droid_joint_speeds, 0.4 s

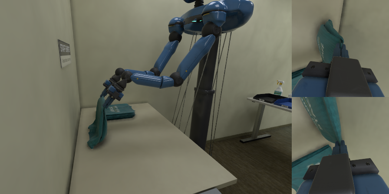R joints -11 28 71 -8 -62 -78, 731 -118 261, 62 0 -79, 79 0 62, 6. L joints -11 28 72 -8 -62 102, 729 112 262, 62 0 -78, 78 -1 62, 6. Torso joints 843. Base. Camera 806 1026 571, -34 -90 -27, -94 34 3

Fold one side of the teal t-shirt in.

[-0.03, -0.20, 0.08, -0.01, 0.04, 0.04, 0.96, -0.02, -0.19, 0.06, 0.01, 0.01, 0.04, 0.96, 0.000, 0.000, 0.000, 0.000]
